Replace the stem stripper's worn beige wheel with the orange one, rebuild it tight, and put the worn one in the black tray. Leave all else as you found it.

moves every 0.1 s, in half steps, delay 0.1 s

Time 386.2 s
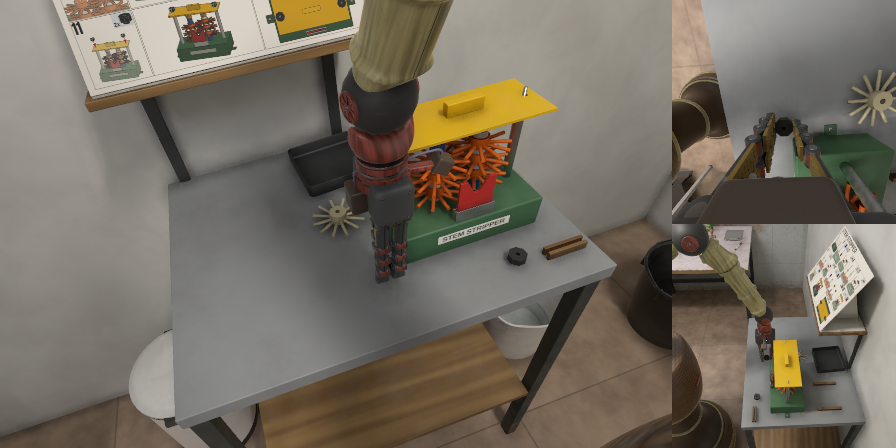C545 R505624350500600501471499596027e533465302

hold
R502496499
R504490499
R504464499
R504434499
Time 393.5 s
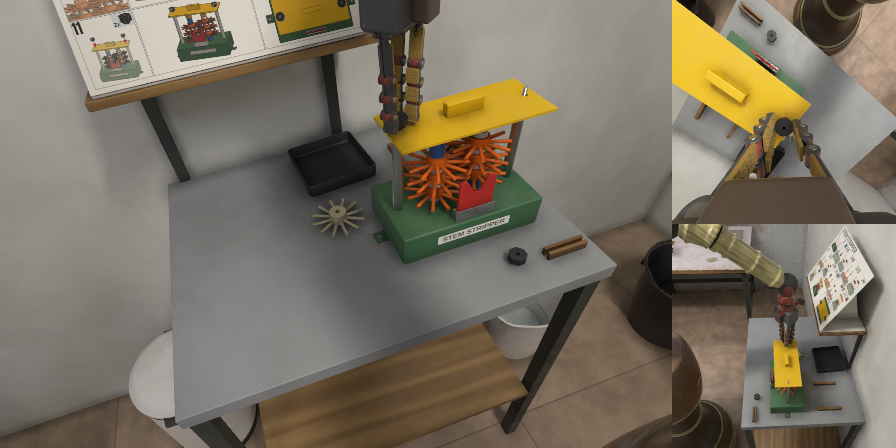C545 R512577375500600500437500422027e547448295

hold
hold
hold
R501500497500502500514
R501500497500502500512
hold
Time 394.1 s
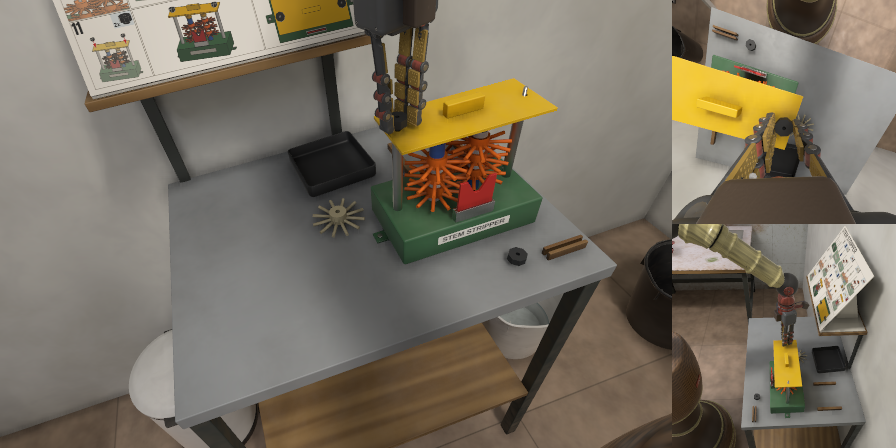C545 R512577375500600500421500439027e547448295

hold
hold
R504496499
R504494499501474502500
R504494499501430502500
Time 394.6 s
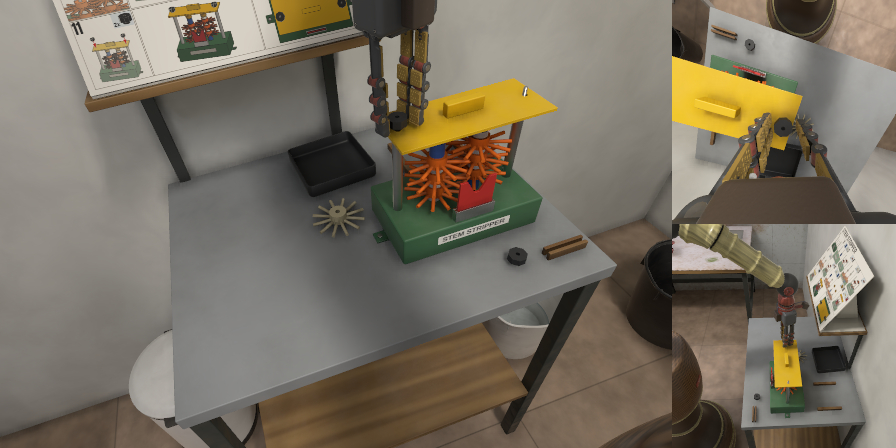C545 R512577375500600500421500438039e547448295

R502496499500396500500
R502496499500382500500
R502496499500380500500
R503496497500382500500
R505496496502382499500
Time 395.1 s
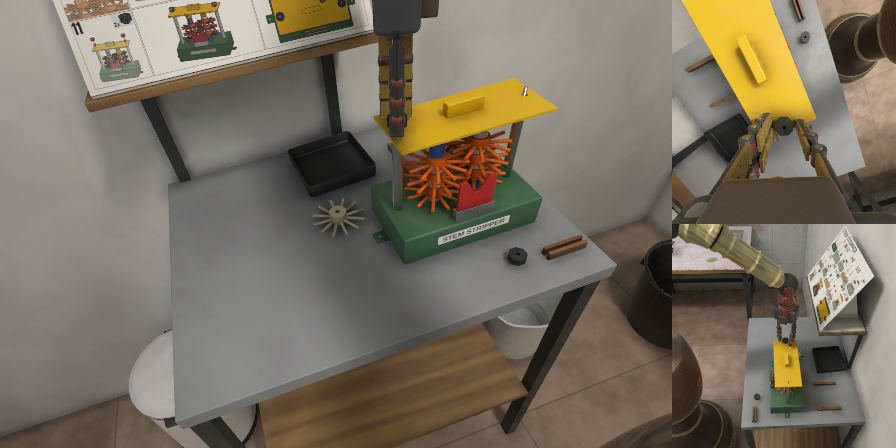C545 R512577374500600499504499400039e547448295

R503496497500382500500
R502496499500382500500
R502498499500382500500
R504496499500382500500
R504496499500380500500
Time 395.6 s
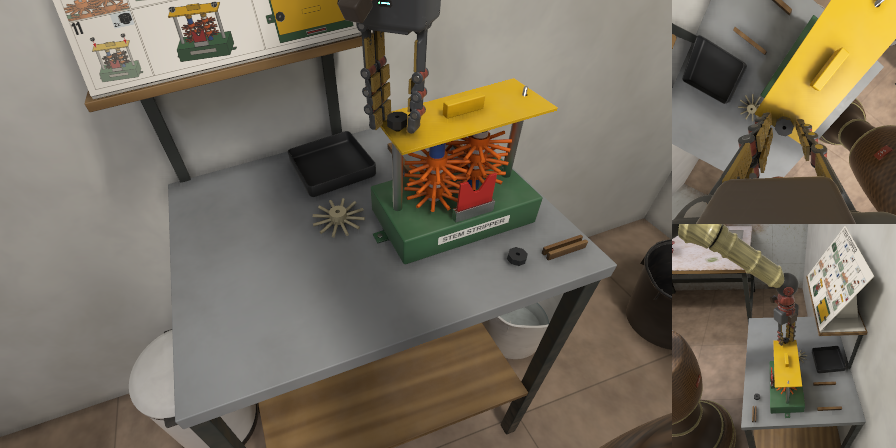C545 R513577374500600500589500454039e547448295

R502496499500380500500
R502496499500382500500
R502496499500382500500
R504496499500382500500
R503498497500382500500
